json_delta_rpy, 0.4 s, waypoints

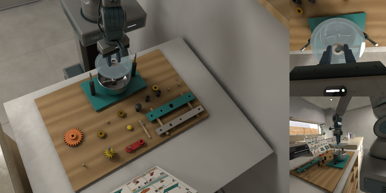R 401 -82 203, 0 0 -100, 6 -100 0, 31. Base. Camera 927 -333 954, -38 33 -87, 50 86 11

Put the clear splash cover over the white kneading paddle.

{"arm": {"position": {"x": 0.0, "y": 0.0, "z": -8.0}, "rotation": {"roll": 0.1, "pitch": -0.1, "yaw": -0.2}, "grip": 0.00}}
